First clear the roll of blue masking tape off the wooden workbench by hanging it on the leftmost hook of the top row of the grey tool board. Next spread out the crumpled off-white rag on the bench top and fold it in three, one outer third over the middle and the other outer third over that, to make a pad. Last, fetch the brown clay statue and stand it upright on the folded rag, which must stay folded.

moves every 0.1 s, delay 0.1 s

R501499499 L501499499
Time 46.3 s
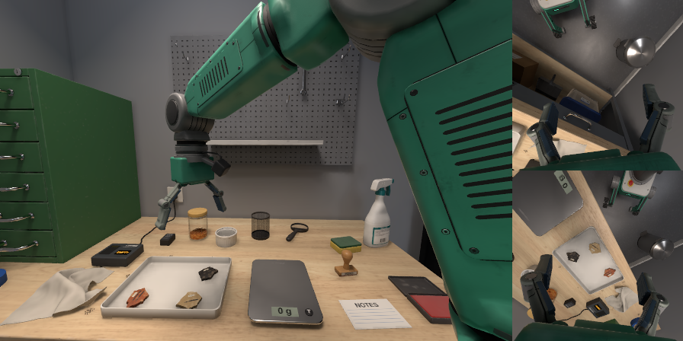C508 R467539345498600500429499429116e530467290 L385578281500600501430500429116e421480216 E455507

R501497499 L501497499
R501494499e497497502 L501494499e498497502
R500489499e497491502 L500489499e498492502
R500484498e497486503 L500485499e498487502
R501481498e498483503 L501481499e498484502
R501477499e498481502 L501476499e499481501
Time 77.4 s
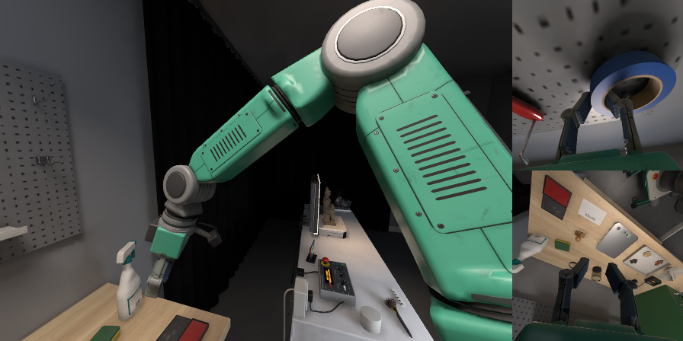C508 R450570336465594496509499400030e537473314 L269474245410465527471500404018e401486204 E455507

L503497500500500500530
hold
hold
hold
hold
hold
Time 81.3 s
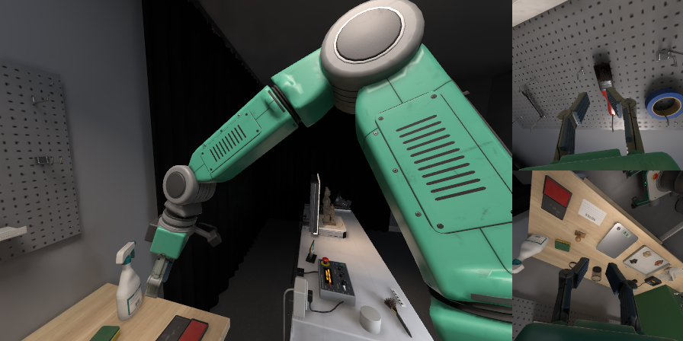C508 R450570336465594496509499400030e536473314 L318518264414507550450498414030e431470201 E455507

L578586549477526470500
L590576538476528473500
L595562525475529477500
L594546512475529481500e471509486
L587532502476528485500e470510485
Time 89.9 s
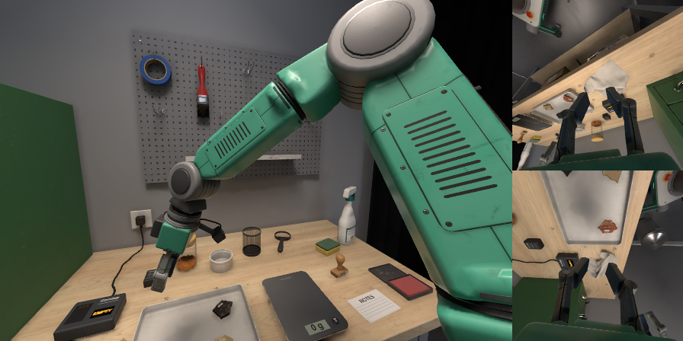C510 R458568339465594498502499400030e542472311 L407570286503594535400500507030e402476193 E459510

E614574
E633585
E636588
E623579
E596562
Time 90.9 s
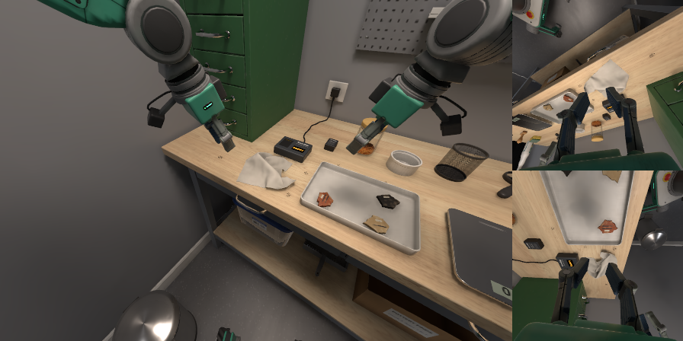C542 R555556335475594525426499432030e590460253 L482558338528594521439500579030e409464280 E507541

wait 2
R496502501500497499503 L502503502500503501503
R492507503500493499495 L503507505500506501495
R486512507499488498500 L504512509499510502500
R481515509499485497492 L504516512499512503492
R478517510499483496500 L506520512499514504500
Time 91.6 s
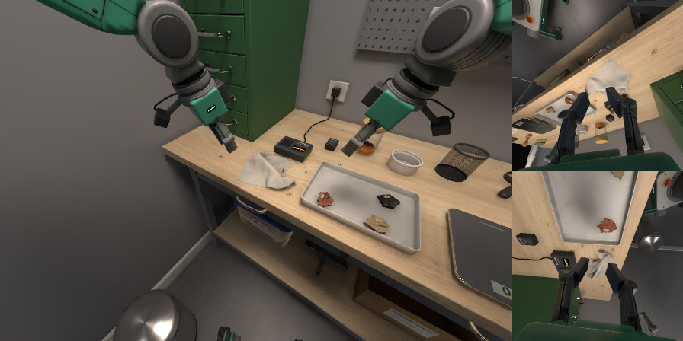C542 R551560337475594521435500424029e589464260 L483562341528594517448500585023e409469288 E508542

R478518509499482496496 L506521512499515504496
R479519509499481496500 L507521512500516504500
R480519509499481497496 L506520513500516504496
R480519509499482497500 L507519513499516504500
R480518509499482497497 L507518513499515504497
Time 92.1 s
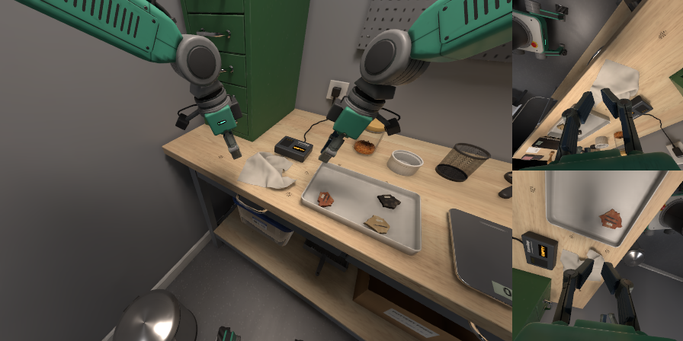C542 R540571343476596510464501407015e585473274 L486573348524597508474498597014e414480301 E508542

R481518509499482496500 L507519512499515504500
R481519510499482496497 L507518511499516504500
R480520510499482497500 L506519511500516504500
R480520510499482497500 L505519511500514503496
R481518508500482497500 L505519509500512503500
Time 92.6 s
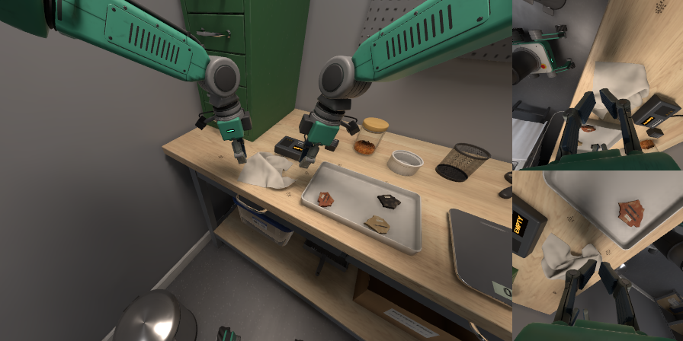C542 R531580348480598501493500400007e579483284 L489583354519598501500499600011e419490309 E508542

R482517506500484497500 L504518506500511503500
R487517504500489498500 L503518505500507502500e508521512
R492519503500494499503 L503518503500503501500
R497522502500497499503 L502520501500501500500
R499524500501499500503 L501521499
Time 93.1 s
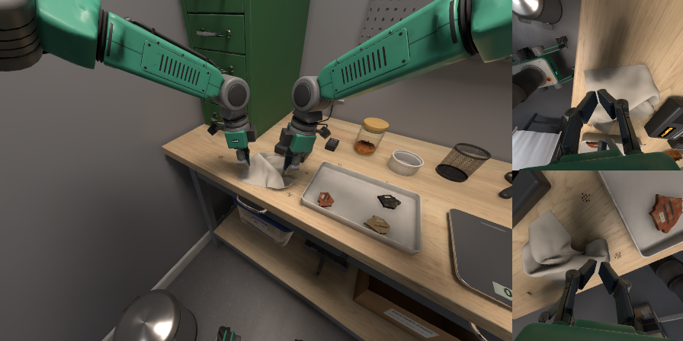C542 R523591352485599496518498402007e572493292 L491594358514599497516501599004e424499314 E508542

R500523499501500500503 L500519499
R501518498500500500503 L501515499
R501510498500500500497 L500508500
hold
hold
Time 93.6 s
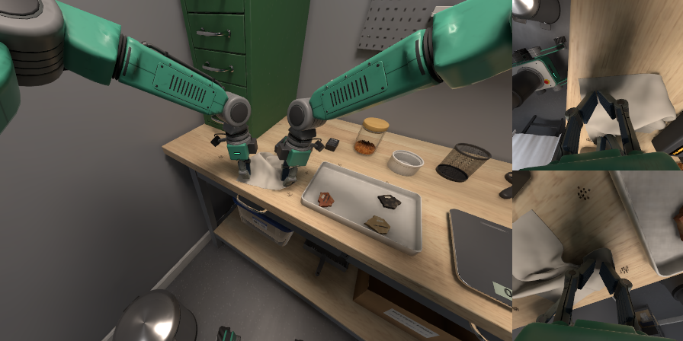C542 R523602352486599496519498402010e570499295 L491603358515599497516501599004e426504316 E508542

hold
R501499499500500500497
hold
R500498499500500500507
hold
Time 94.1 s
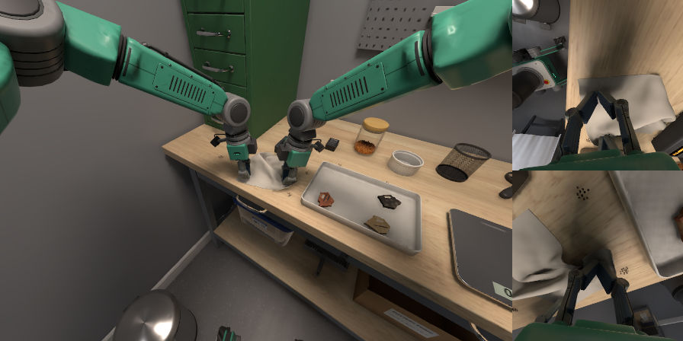C542 R523602352486599496519498402000e570499296 L491603359515599497516501599004e425504317 E508542

hold
hold
R501499499
R501500499 L501499498
R501502498 L501501498
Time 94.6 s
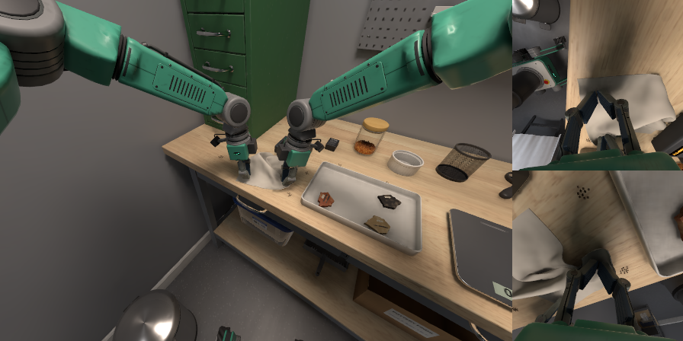C542 R523602352486599496519498402004e570500296 L491603359515599497516501599004e426504317 E508542

R500502498 L501502499
R500502499 L501502499
R499501497500504500500 L499501499500501500500
R497501493500510500500 L496501498500502500500
R495500490500515500500 L493501498500503500500
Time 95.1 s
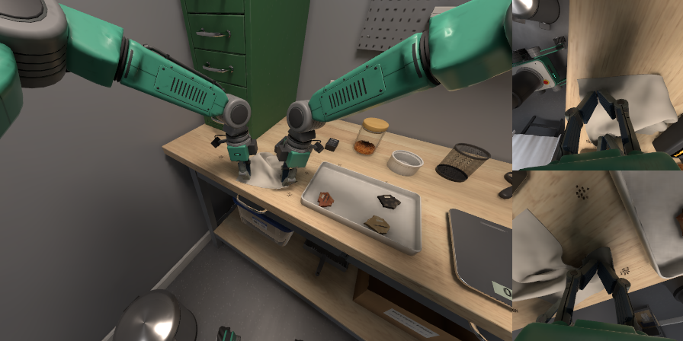C542 R523602352486599496517499401004e569500296 L491604359515599497517500599003e426505317 E508542

R493500488500518500500 L491501498500504500500
R492500488500519500500 L490501498500504500500
R492499488500519500500 L490501498500504500500
R492499488500519500500 L490501498500504500500
R493499489500519500500 L490501498500504501500
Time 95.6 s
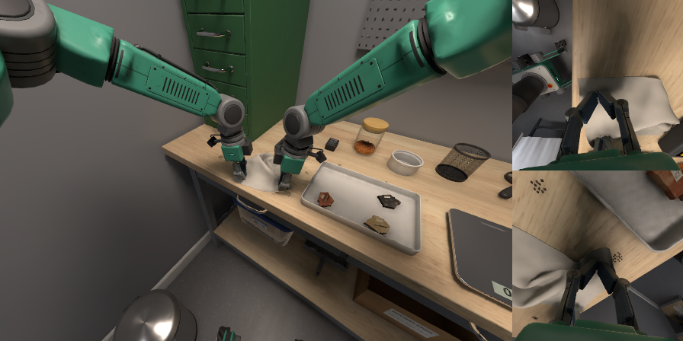C542 R519602347485599501486499401004e563493292 L487604358515599496523500597003e422504317 E508542

R493499489500519500500 L490501497500504501500
R493499489500519500500 L490501497500504500500
R493499488500518500500 L490501497500505500500
R493499489500518500500 L490501498500505500500
R493500489500519500500 L490501498500504500500
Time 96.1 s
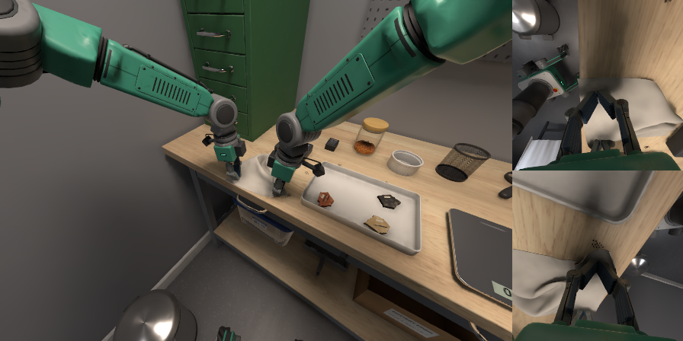C542 R515602341487599507450500413004e552487286 L482604358514599496531500595003e417504316 E508542

R493500489500519500500 L491501498500504501500
R493500488500518500500 L491501498500504501500
R494500489500518500500 L492501498500504500500
R500499500500500500500 L502499500500500500500
L502499501
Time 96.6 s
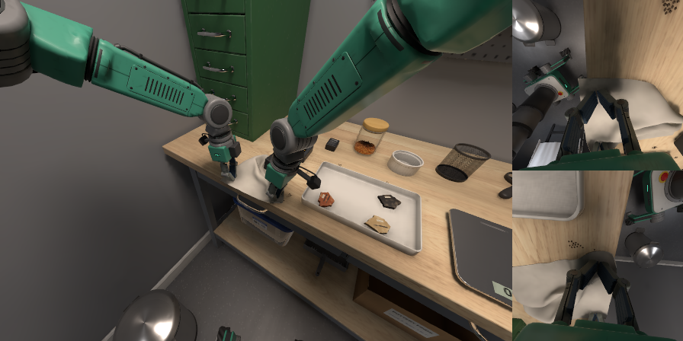C542 R513602337489599510433500426004e547485283 L479604357514599495535500594004e416504316 E508542

hold
hold
R501500499 L501499499
R501498499500500500500
hold
